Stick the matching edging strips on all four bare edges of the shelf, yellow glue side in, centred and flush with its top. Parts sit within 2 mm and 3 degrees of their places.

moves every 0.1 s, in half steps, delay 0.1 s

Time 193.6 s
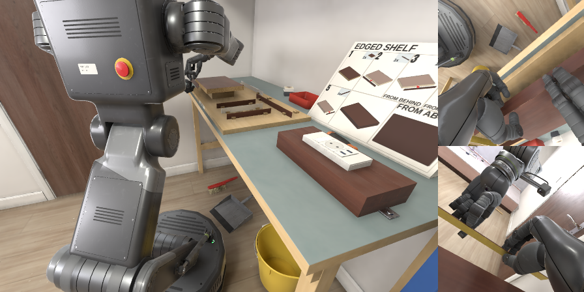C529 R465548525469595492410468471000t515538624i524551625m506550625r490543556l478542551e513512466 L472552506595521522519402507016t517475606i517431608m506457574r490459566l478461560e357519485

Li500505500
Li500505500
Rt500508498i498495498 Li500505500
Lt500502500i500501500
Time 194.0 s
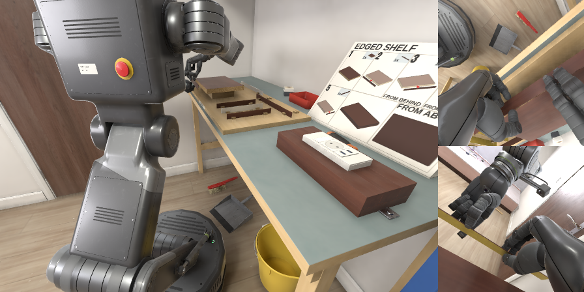C529 R465548525469595492410468471000t515538624i524551625m506550625r490543556l478542551e513512466 L472552506595521522519402507009t517471607i518436608m506457574r490459566l478461560e357519485

Lt500499499i500503498m500500499r500500499l500500499
Lm500500497r500500497l501499498
Lt501496499i501505498l501500497
Lt501495498i501505498m500500497r500500497l501500497
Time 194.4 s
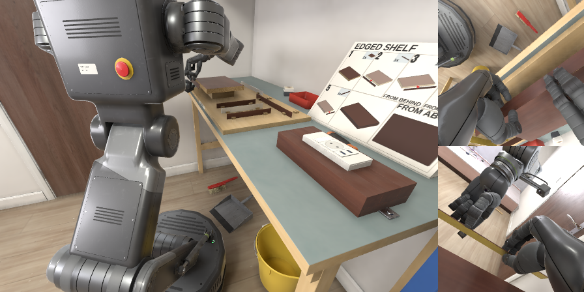C529 R465548525469595492410468471000t515537625i523550625m506550625r490543556l478542551e513512466 L472552506595521522519402507009t517471606i518438607m506457572r490459564l479461558e357519485

Li501506498m500500497r500500497
Lt500494497i501507497m500500497r500500497l500500498
Lt500493497i501508497m500500497r500500497l500499498
Lm500500497r500500497l501499498
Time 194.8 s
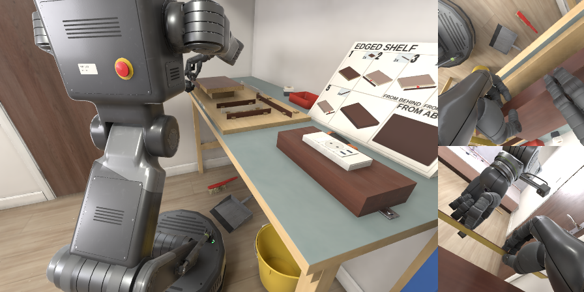C529 R465548525469595492410468471000t514537625i523550625m506550625r490543556l478542551e513512466 L472552506595521522519402507008t518470607i518438608m506457568r490460561l479461555e357519485

Lt500496498i501504498m500500499r500500499l501500500
Lt500500499i500500499m500500502r500500502l500501501
Lt500501500i500499500r500500502
Lt500502500i500498500l500500501
Lt500503501i500497500
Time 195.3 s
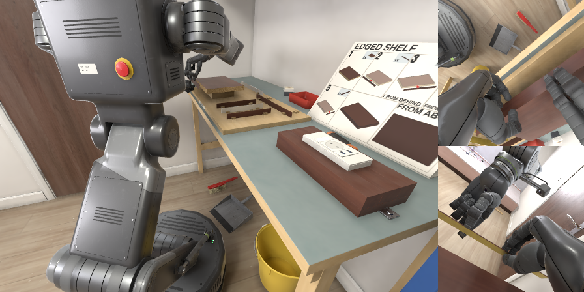C529 R465548525469595492410468471000t514537625i523550625m506550625r490543556l478542551e513512466 L472552506595521522519402507009t517471607i518438608m506457568r490460561l479461555e357519485

Lt500504500i500497500
Ri499497499 Li499494500m500500502r500500502l500500502
Li499494500m500500504
Lt500500499m500500504r500500502l500500503
